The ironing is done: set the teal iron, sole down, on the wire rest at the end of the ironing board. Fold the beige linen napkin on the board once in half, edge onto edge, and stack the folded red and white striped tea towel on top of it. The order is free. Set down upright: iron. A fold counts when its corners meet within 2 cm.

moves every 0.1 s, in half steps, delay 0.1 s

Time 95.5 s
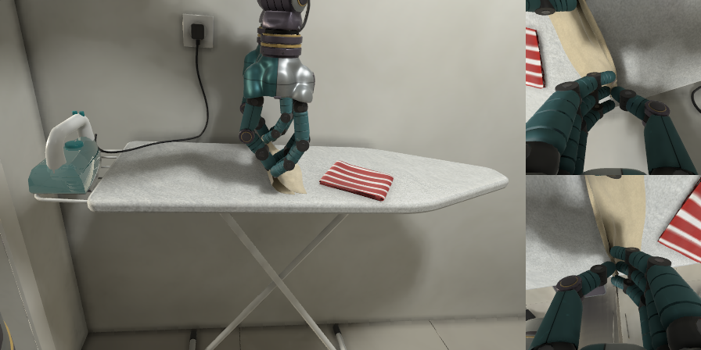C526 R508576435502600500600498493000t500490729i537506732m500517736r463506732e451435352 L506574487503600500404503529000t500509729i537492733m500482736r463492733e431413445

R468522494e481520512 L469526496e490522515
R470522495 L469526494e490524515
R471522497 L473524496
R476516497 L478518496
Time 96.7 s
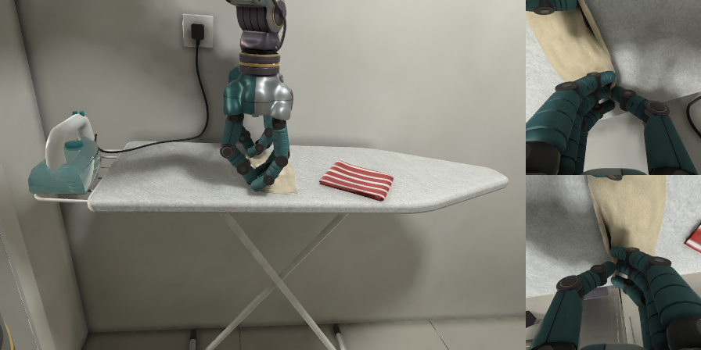C526 R499585434502600499600498493000t500490729i537506732m500517736r463506732e446437355 L497584487502600500404502529000t500509729i537492733m500482736r463492733e428416448

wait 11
Rt500506498m500489496
Rt500499499i500505501m500494497r500505501 Lt500503500i500496500m500505497r500495501
Rt500488501i500514502m500503498r500515502 Lt500513502i500487501m500496498r500486502
Rt500480503i500520503m500510499r500520503 Lt500520503i500481502m500490499r500482502
Rt500481503i500516502m500512500r500516502 Lt500518502i500484501m500488500r500485501
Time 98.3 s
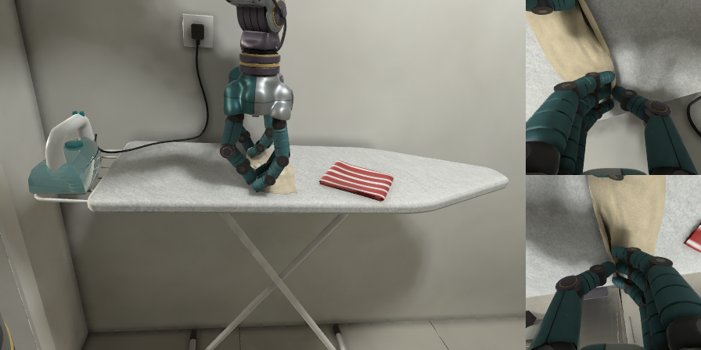C526 R499585434502600499600498493000t500488729i537511733m500516735r463511733e446437355 L497584487502600500404502529001t500513730i537488733m500484735r463487734e428416448

Rt500488502r500509501 Lt500511501
Li500497500m500497500
hold
hold
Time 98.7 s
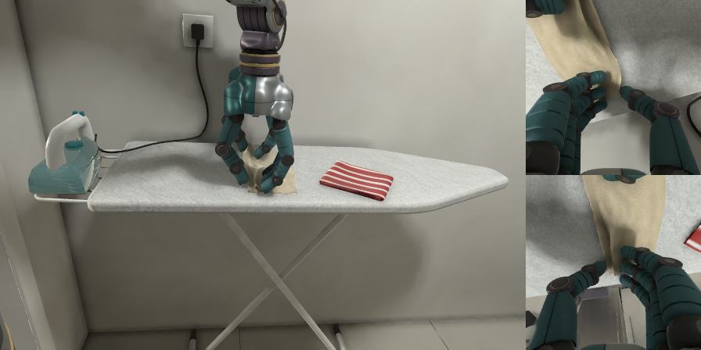C526 R499585434502600499600498493031t500469732i537527735m500528735r463528735e446437355 L497584487502600500404502529030t500530732i537472735m500472735r463472735e428416448

hold
hold
hold
L496494497
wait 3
R486492496500500504500t500498500i500503500m500502500r500502500 L487492498503500505500t500502500i500497500m500498500r500497500
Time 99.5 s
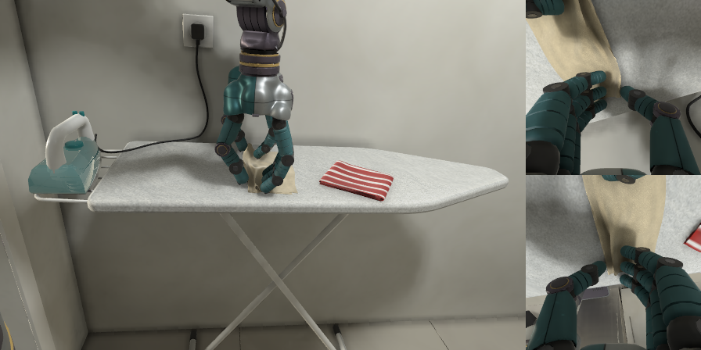C526 R499585434502600499600498493031t500469732i537527735m500528735r463528735e446437355 L497584487502600500404502529030t500531732i537472735m500472735r463472735e428416448

R475490495500500509500t500493500i500508500m500507500r500508500 L476490497503500510500t500507500i500492500m500493500r500492500
R466490495501500511500m500507500 L468488494503500510500t500507500i500493500m500493500r500493500
R461492495502500508500 L463492495502500508500
R458494497501500506500 L459496495
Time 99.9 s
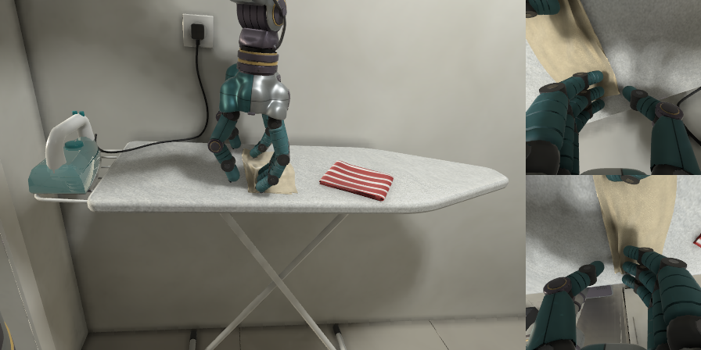C526 R494584434497600500600503493043t500464732i537534735m500534735r463534735e447435354 L492583486497600501404497529042t500536732i537466735m500466735r463466735e429414446

R457496496 L457496496
R459498495 L457496496
R459496495 L459494495
R467482497 L469484496
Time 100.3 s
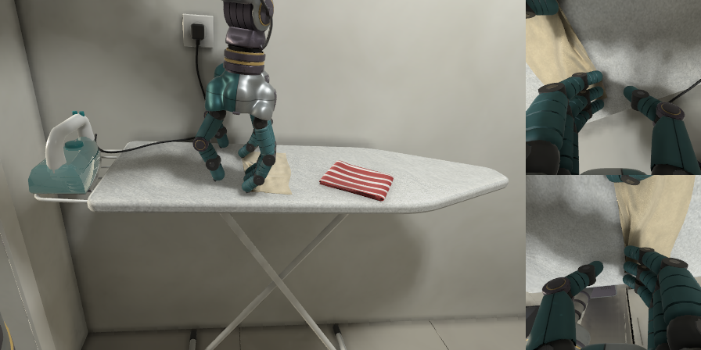C526 R484584433495600500600505493045t500462732i537535735m500535735r463535735e443431354 L483583486496600502404496529045t500538732i537465735m500465735r463465735e425410445

R480466497t500498500i500502500m500502500r500502500 L481468499t500502500i500498500m500498500r500498500
R504450495t500492500i500507500m500507500r500507500 L503450501t500508500i500492500m500492500r500492500
R525444491t500487500i500513500m500513500r500512500 L524446503t500513500i500487500m500487500r500487500
R556454486499498498500t500487500i500513500m500513500r500513500 L555456514499500498500t500513500i500487500m500487500r500487500
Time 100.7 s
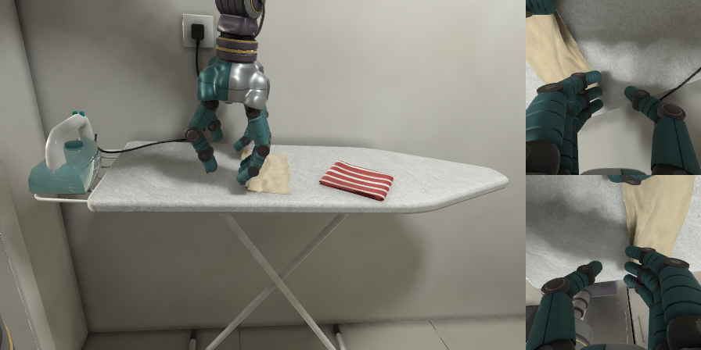C526 R484576433495600501600505493058t500456732i537542735m500542735r463542735e442425352 L483575486496600502404496529058t500544732i537458735m500458735r463458735e423405443

R583472481498496496500 L579472522e526536516
R600484479498496496500 L594486527499498498500
R603486477498498496500 L602490530498498496500
R596486476500498496500 L595490527500498496500
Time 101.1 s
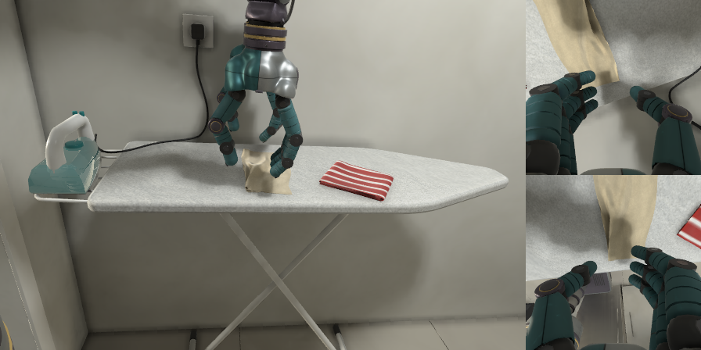C526 R500572430498600500600502495074t500448732i537550735m500550735r463550735e448426350 L498572491497600501404497528074t500552732i537450735m500450735r463450735e427410444

R583486477500498496500 L582488522502498495500
R561488483 L559488514
R539492488501498497500 L540492511
R517496493 L519494506503500496500
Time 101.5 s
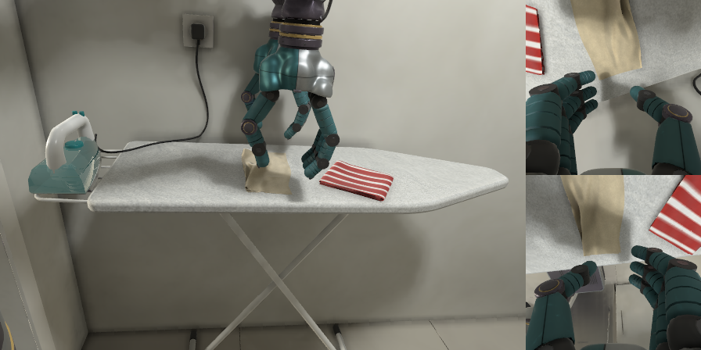C526 R516570427499600499600501496075t500448732i537550735m500550735r463550735e457429347 L513570495499600499404499527075t500553732i537450735m500450735r463449735e436418446

hold
hold
hold
R498496496 L498496496
